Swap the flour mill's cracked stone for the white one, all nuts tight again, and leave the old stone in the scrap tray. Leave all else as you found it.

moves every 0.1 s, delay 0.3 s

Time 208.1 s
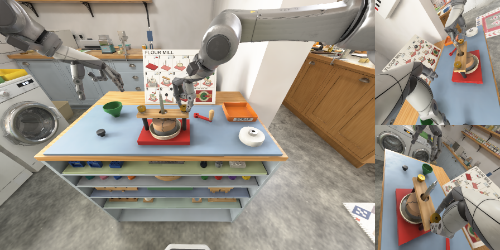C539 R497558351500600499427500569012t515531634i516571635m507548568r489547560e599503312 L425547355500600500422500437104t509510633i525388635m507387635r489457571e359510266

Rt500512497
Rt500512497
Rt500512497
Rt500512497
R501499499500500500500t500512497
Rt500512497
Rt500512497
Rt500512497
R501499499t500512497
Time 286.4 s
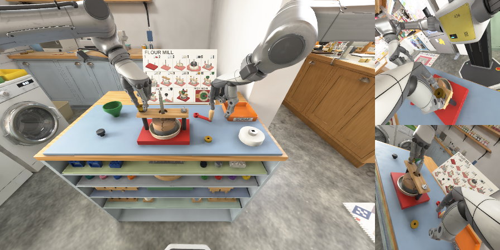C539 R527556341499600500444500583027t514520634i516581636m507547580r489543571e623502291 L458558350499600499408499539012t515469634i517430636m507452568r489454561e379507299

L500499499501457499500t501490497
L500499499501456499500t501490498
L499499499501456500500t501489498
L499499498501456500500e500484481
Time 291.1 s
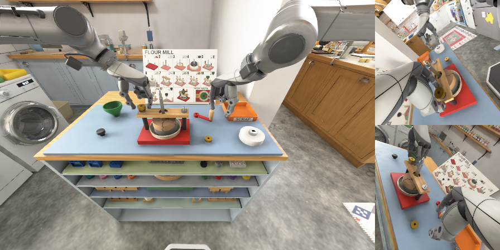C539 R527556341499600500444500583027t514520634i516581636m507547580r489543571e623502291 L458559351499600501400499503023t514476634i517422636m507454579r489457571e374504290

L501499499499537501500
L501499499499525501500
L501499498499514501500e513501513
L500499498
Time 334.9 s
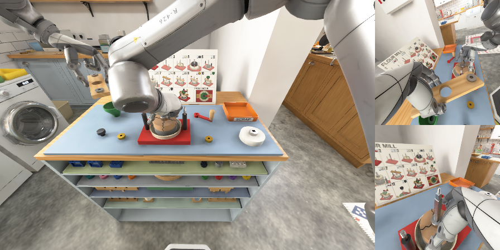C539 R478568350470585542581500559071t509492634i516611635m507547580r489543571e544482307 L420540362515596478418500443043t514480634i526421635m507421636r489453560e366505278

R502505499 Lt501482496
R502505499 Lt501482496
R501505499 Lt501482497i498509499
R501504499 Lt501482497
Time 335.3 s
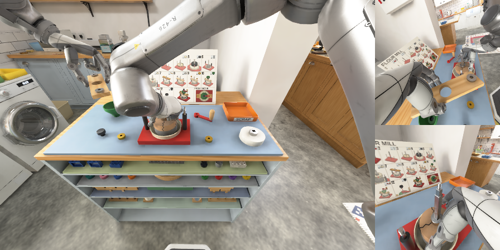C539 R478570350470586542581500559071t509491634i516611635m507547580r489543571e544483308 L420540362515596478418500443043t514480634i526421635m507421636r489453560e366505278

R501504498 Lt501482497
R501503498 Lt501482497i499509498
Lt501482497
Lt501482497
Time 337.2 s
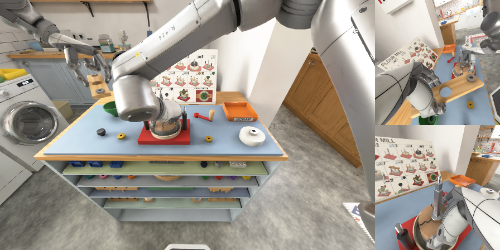C539 R478573350470586542581500559057t510500634i516600636m507547576r489543568e543485309 L420540362515596478418500443043t514480634i525421635m507421636r489453560e366505278

Rt502535498m500500497r500501497 Lt500482496
Rt502535498m500500497r500501497 Lt500482496
R501498499t502535498m500500497r500501497 Lt500482497
Rt502535498m500501497r500501498 Lt500482497
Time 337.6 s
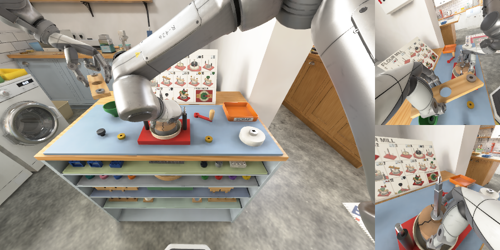C539 R478573350470586542581500559057t510501634i517600636m507547572r489544564e543485309 L420540362515596478418500443043t514480634i525421635m507421636r489453560e366505278

R501496499t502535498 Lt500482497
R501494499t502535498m500501498r500502499 Lt500482496
R501491499t502535498 Lt500482496
R501491498t502535498 Lt500482496
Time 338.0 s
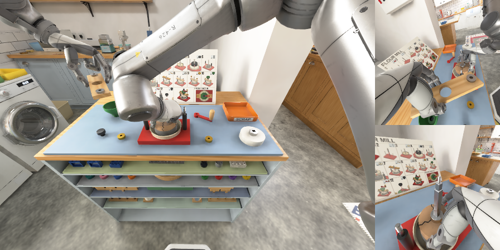C539 R478573350470586542581500559057t510500634i517600636m507548569r489545561e543485309 L420540362515596478418500443043t514480634i525421635m507421636r489453560e366505278

R501491498t502535498 Lt500482496
R501490498t502535498 Lt500482497
R501490499t502535498 Lt500482497
R501491499t502535498 Lt500482497
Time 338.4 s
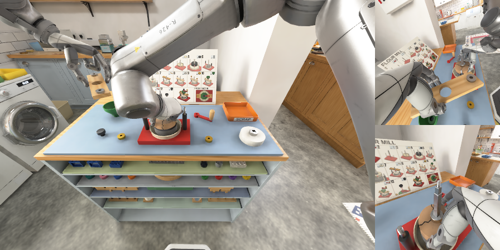C539 R478570350470586542581500559058t510500634i517600636m507548567r489547560e543483308 L420540362515596478418500443043t514480634i525421635m507421636r489453560e366505277

R502492499t502535498 Lt500482496i500508498
R502492498t502535498 Lt500482496
R501492498t502535498 Lt500482496
R500492498t502535498 Lt500482497
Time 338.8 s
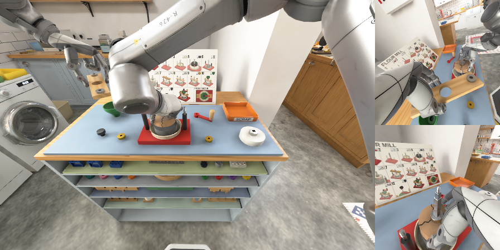C539 R478567350470586542581500559058t510500634i517600636m507548567r489547560e545482307 L420540362515596478418500443043t514480634i525421635m507421636r489453560e366505277

R501492498t502535498e499497497 Lt500483497
R501492498t502535498 Lt500483497
R501492498t502535498 Lt500482497
R501492499t502535498 Lt500482497
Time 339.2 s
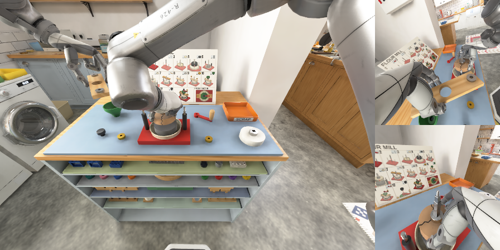C539 R478565350470586542581500559058t510500634i517600636m507548567r489547560e545481306 L420540362515596478418500443043t514480634i526421635m507421636r489453560e366505277

R501491499t502535498 Lt500482497
R501491499t502535498 Lt500482497
R501492499t502535498 Lt500482497
R501494499t502535498 Lt500482497
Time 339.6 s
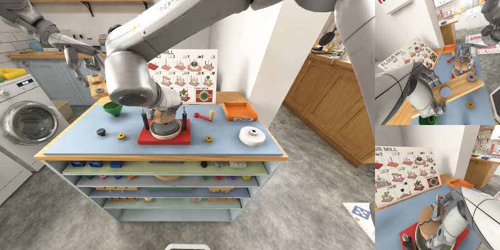C539 R478563350470586542581500559058t510500634i517600636m507548567r489547560e546480305 L420540362515596478418500443043t514480634i526421635m507421636r489453560e366505277

R501495499t501535498 Lt500482496
Rt501535498 Lt500482496
Rt501535498 Lt500482496
Rt501535498 Lt500483497
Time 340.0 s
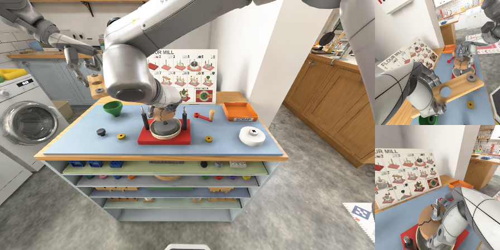C539 R478561350470586542581500559058t510500634i517600636m507548567r489547560e546479305 L420540362515596478418500443043t514480634i526421635m507421636r489453560e366505278

Rt501535498 Lt500483497
Rt501535498 Lt500482497
Rt501535498 Lt500482497
Rt501535498 Lt500482497
Rt501535498 Lt500482496
Rt501535498 Lt500482496
R501496498t501535498 Lt500482496
R501495498t501535498 Lt500483497
R501491498t501535498 Lt500483497
R501489498t501535498 Lt500482497
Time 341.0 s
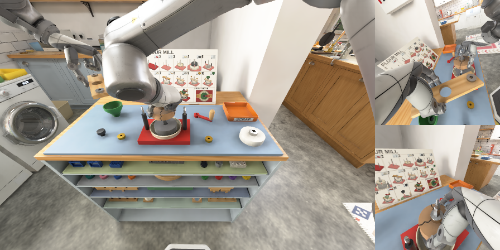C539 R478560350470586542581500559058t510500634i517600636m507548567r489547560e546479305 L420540362515596478418500443043t514480634i526421635m507420636r489453560e366505277

R501486498t501535498 Lt500482497
R501484499t501535498 Lt500482497
R502483498t501535498 Lt500482496
R502483498t501535498 Lt500482496
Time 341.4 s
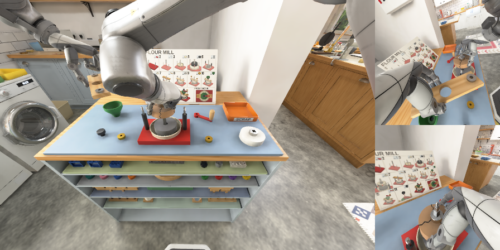C539 R478557350470586542581500559058t510500634i517600636m507548567r489547560e547478304 L420540362515596478418500443043t514480634i526421635m507420636r489453560e366505277

R502482498t501535498 Lt500482496
R501482499t501535498 Lt500482497
R501482499t501535498 Lt500482497
R501483499t501535498 Lt500482497
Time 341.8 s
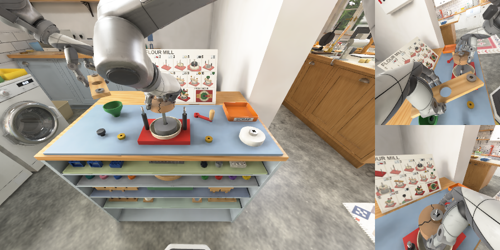C539 R478551350470586542581500559058t510500634i517600636m507548567r489547560e549476302 L420540362515596478418500443043t514480634i526421635m507420636r489453560e366505278

R502482499t501535498 Lt500482496
R502482498t501535498 Lt500482496
R501483498t501535498 Lt500482496
R501484498t501535498 Lt500482497
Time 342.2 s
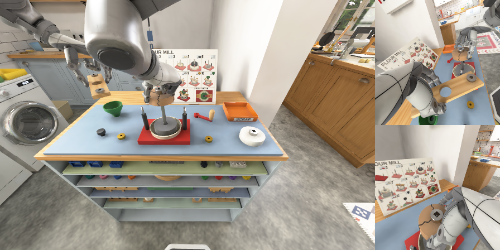C539 R478544350470586542581500559058t510500634i517600636m507548567r489547560e551474300 L420540362515596478418500443043t514480634i526421635m507420636r489453560e366505278

R501484498t501535498e500496494 Lt500482497
R502484498t501535498 Lt500482497e503497502
R502484497t501535498 Lt500482496
R502485498t501535498 Lt500482496
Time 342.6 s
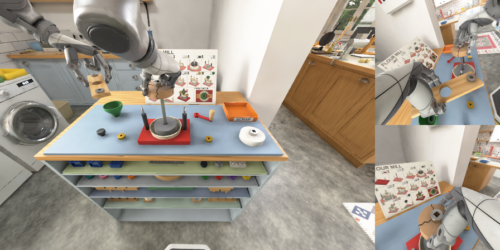C539 R478538350470586542581500559058t510500634i517600636m507548567r489547560e552472298 L420540362515596478418500443043t514480634i526421635m507420636r489453560e366505277

R502488499t501535498 Lt500482496
R501492499t501535498 Lt500482497
Rt501535498 Lt500482497
R501497498t501535498 Lt500482497
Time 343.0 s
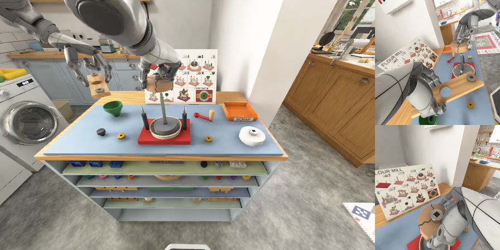C539 R478533350470586542581500559058t510500634i517600636m507548567r489547560e553470296 L420540362515596479418500443043t514480634i526421635m507420636r489453560e366504277

Rt501535498 Lt500482496
Rt501535498 Lt500482496
Rt501535498 Lt500482496
R504498500t501535498 Lt500482497
R509498501t501535498 Lt500482497
R517497504t501535498 Lt500482497
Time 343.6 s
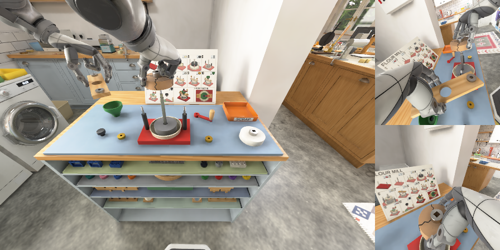C539 R478532350470586542581500559058t510500634i517600636m507548567r489547560e553470296 L420540362515596478418500443043t514480634i526421635m507420636r489453560e366504277

R525497507500499500500t501535498 Lt500482496
R532497510t501535498 Lt500482496
R537497511500499500500t501535498 Lt500482496
R540496512500498500500t501535498 Lt500482497
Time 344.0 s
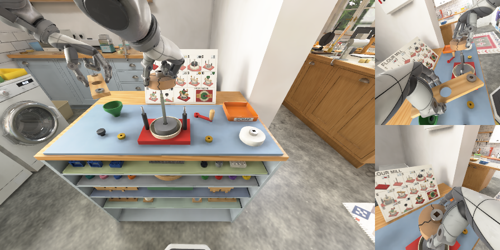C539 R483532351470586542581500559058t510500634i517600636m507548567r489547560e559471296 L420540362515596478418500443043t514480634i526421635m507420636r489453560e367504277

R540496513t501535498e537505498 Lt500482497
R541498513500499500500t501535498 Lt500482497
R541499513501499500500t501535498 Lt501482496i499508499
R540500512t501535498 Lt501482496
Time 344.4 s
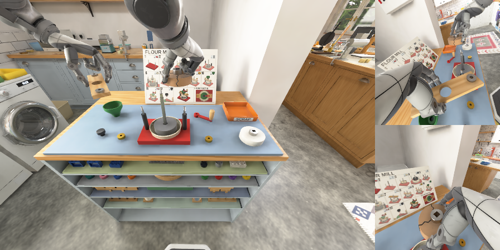C539 R497532357468586541579500561058t510500634i517600636m507548567r489547560e574472296 L420540362515596478418500443043t514480634i526421635m507420636r489453560e366504277

R539502513500499500500t501535498 Lt501482496
R538505514500498500500t501535498e531511497 Lt500483497m500509498
R537507515500498500500t501535498 Lt500483497
R537510514500498500500t501535498 Lt500483497
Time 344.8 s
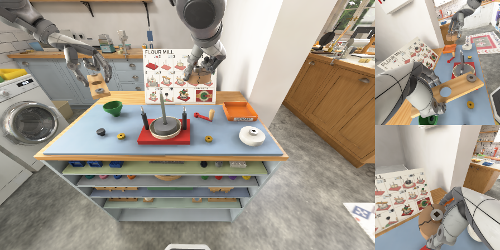C539 R513532363468585541578500562058t510500634i517600636m507548567r489547560e589476294 L420540362515596478418500443043t514479634i526420635m507420636r489453560e366504277

R537511514t501535498 Lt501483496
R538512514500499500500t501535498 Lt501483496
R537511515t501535498 Lt501483496
R537511515501498500500t501535498e524515495 Lt501483497
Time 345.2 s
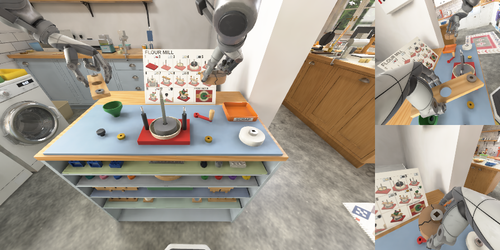C539 R528537369466585540576500565058t510500634i517600636m507548567r489547560e602482293 L420540362515596478418500443043t514480634i526420635m507420636r489453560e366504277

R537511515t501535498 Lt501483497
R536510515500498500500t501535498 Lt501483497
R536511515t501535498 Lt501483497
R536512514501499500500t501535498 Lt501483497
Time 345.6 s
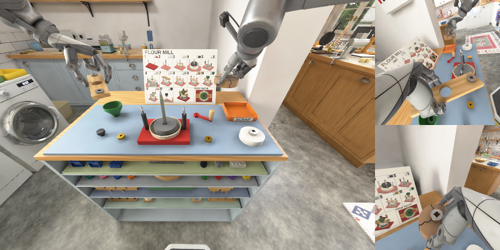C539 R543543376465585539574500567058t510500634i517600636m507548567r489547560e612488290 L420540362515596478418500443043t514479634i526420635m507420636r489453560e366504277

R535516512501499500500t501535498 Lt501483497
R530522510t501535498e513515497 Lt501483497
R524528509500499500500t501535498 Lt501482497
R516532507t501535498 Lt501482497
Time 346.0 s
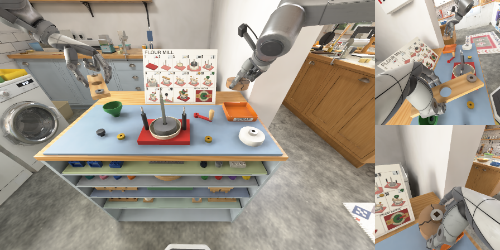C539 R557549383465585538573500568057t510500634i517600636m507548567r489547560e621495288 L420540362515596478418500443043t514480634i526420635m507420636r489453560e366504277

R510535504t501535498 Lt501483497
R504534501t501535498e500510511 Lt501483497
R502531499t501535498 Lt501483496
R501522498t501535498 Lt501483496
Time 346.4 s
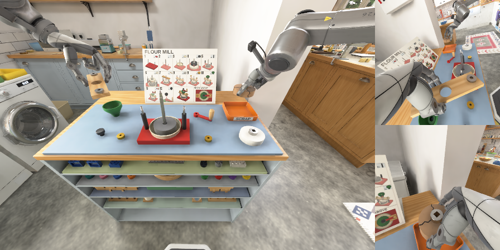C539 R566561387464586537572500569057t510500634i517600636m507548567r489547560e624501289 L420539362515596478418500443043t514480634i526420635m507420636r489453560e366504277

R501514498t501535498 Lt501483497
R501505498t501535498 Lt501483497
Rt501535498 Lt501483497
Rt501535498 Lt501482497
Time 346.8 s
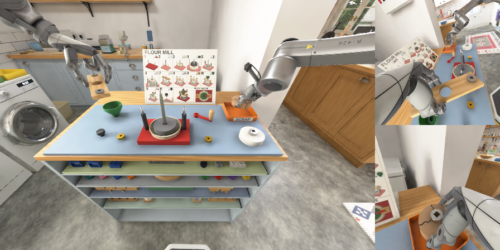C539 R567574388464586538572500569057t510500634i517600636m507548567r489547560e624504292 L420540362515596478418500443043t514480634i526420635m507420636r489453560e366504277

Rt501535498 Lt501482497
Rt501535498 Lt501483497
Rt501535498 Lt501483496
Rt501535498 Lt501483496
R499498498t501535498 Lt501483497
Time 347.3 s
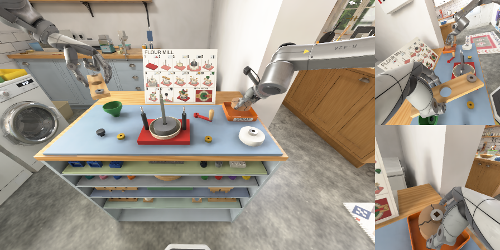C539 R567575387464586538572500569057t510500634i517600636m507548567r489547560e624504292 L420540362515596478418500443043t514480634i526420635m507420636r489453560e366504277

Rt501535498 Lt501483497
Rt501535498 Lt501483497
Rt501535498 Lt501482497
Rt501535498 Lt501483497
R501500499t501535498 Lt501483497
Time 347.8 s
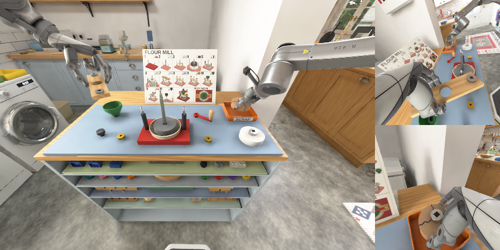C539 R567575387464586538572500569057t510500634i517600636m507548567r489547560e624504292 L420540362515596478418500443043t514480634i526420635m507420636r489453560e366504277

R501506499t501535498 Lt501483497
R501512498t501535498 Lt501483497
R501515498t501535498e497505507 Lt501483497
R500513499t501535498 Lt501483497
R500506499t501535498 Lt501483497
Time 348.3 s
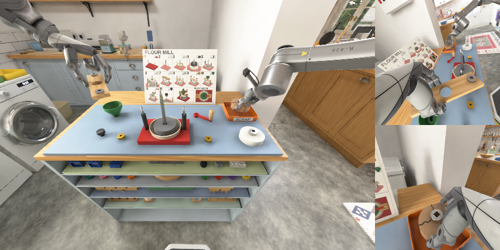C539 R567578387464586538572500569057t510500634i517600636m507548567r489547560e624506293 L420540362515596478418500443043t514480634i526420635m507420636r489453560e366504277

Rt501535498 Lt501483497
Rt501535498 Lt501483497
Rt501535498 Lt501483497
Rt501535498 Lt501483497
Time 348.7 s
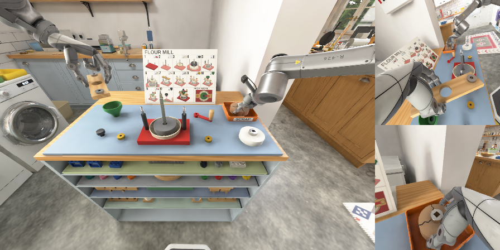C539 R567582387464586538572500569057t510500634i517600636m507548567r489547560e623507295 L420540362515596478418500443043t514480634i526420635m507420636r489453560e366504277

R501499499t501535498 Lt501483497
R501500499t501535498 Lt501483497
R500501498t501535498 Lt501483496m499509497
R500502498t501535498 Lt502483496
R500503498t501535498 Lt502483497
R500503499t501535498 Lt502482497
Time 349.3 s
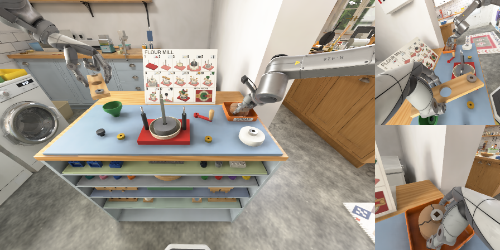C539 R567583388464586538572500569057t510500634i517600636m507548567r489547560e623507295 L420540362515596478418500443043t514480634i526420635m507420636r489453560e366504277

R500502498t501535498 Lt502482497
R501502498t501535498 Lt502482497
R501503498t501535498 Lt502482497
R501498499t501535498 Lt501482497
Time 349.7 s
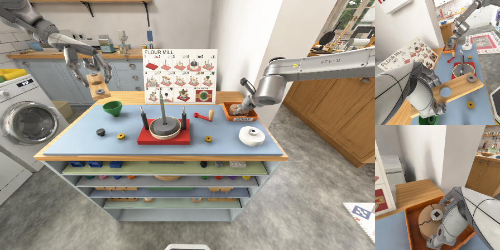C539 R567585388464586538572500569057t510501634i517600636m507548567r489547560e623508296 L420540362515596478418500443043t514480634i526421635m506421635r489453560e366504277

Rt501535498 Lt501482497
R501498499t501535498 Lt501482497
Rt501535498 Lt501482497
Rt501535498 Lt501482497
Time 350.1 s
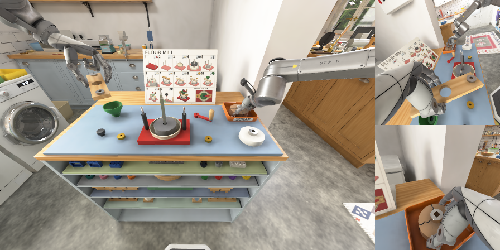C539 R567585388464586538572500569057t510501634i517600636m507548567r489547560e623508296 L420540362515596478418500443043t514480634i526421635m506421635r489453560e366504277

Rt501535498 Lt501482497
R500499499t501532499i502469499 Lt501482497
Rt500514501i500486501 Lt501482497
Rt500499500i499500500 Lt501482496
Ri500501500 Lt501482496
Lt501482496
Rt500500501i501500500 Lt501482497
Rt500499500i500501500 Lt501482497
Rt499495500i500506500m500499502r500499502 Lt501482497
Rt499492499i500510499m500499506r500498505 Lt501482496
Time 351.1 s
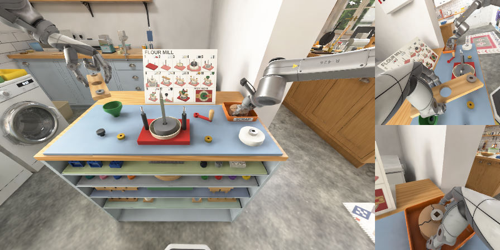C539 R567585388464586538572500569062t510498634i517603635m507548567r489547560e623508296 L420540362515596478418500443043t514480634i526421635m506421635r489453560e366504277

Rt499494499i499506499m500499509r500497507 Lt501482496
Rm500499508r500498507 Lt501482496
Rm500500506r500499505 Lt501482497
Rr500500503 Lt501482497
Rm500501502r500500502 Lt501482497
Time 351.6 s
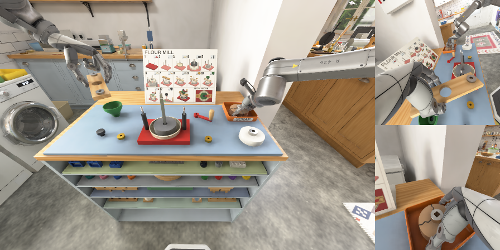C539 R567585388464586538572500569072t509490633i516611634m507547576r489544568e623508296 L420540362515596478418500443043t514480634i526421635m506421635r489453560e366504277

Rm500500501 Lt501482496
Lt501482496
Lt501482496
Lt501482497
R500496498 Lt501482497
R500492498 Lt501482497
R500482498501499501500 Lt501482496
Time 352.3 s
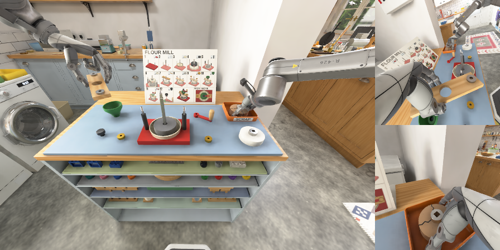C539 R567585388464586538572500569072t509490633i516611634m507547580r489543571e623508296 L420540362515596478418500443043t514480634i526421635m506421635r489453560e366504277

R501472498 Lt501482496
R501465494500501500500 Lt501482496
R500462487500503500500 Lt501482496
R499470475500506500500e502485485 Lt501482496
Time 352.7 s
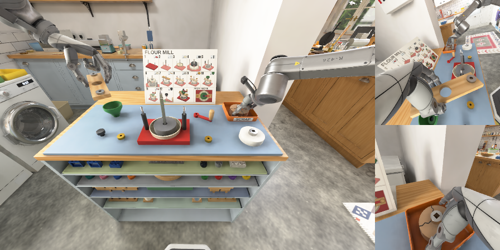C539 R567580387464585538572500570072t509490633i516611634m507547580r489543571e624506293 L420540362515596478418500443043t514480634i526421635m506421635r489453560e366504277

R499484463500509500500 Lt501482497
R499494456500510500500 Lt501483497
R499496454500511500500 Lt501483497
R499497453499511500500e499490491 Lt501482496m500508498
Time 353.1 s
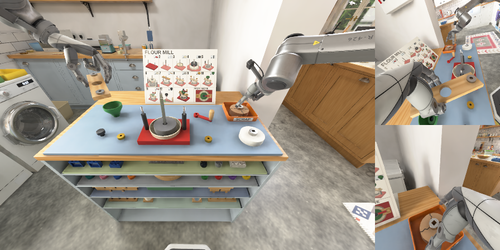C539 R567567380466585540576500565072t509490633i516611634m507547580r489543571e626500286 L420540362515596478418500443043t514480634i526421635m506420635r489453560e366504277

R497497453499511500500 Lt501482496
R496500454499511499500 Lt501482496
R497505456499510499500 Lt501483497i499509498
R497513463499508500500 Lt501483497
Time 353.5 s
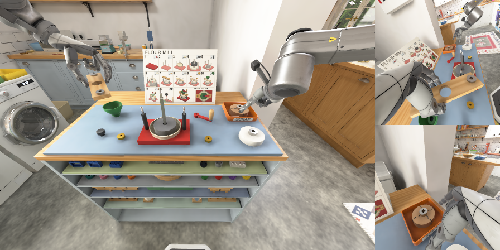C539 R566566362472585546585500553072t509490633i516611634m507547580r489543571e627497281 L420540362515596478418500443043t514480634i526421635m507420635r489453560e366504277

R498521472e492499509 Lt501483497
R499522481 Lt501482497
R500517489 Lt501482497
R500509494 Lt501482497
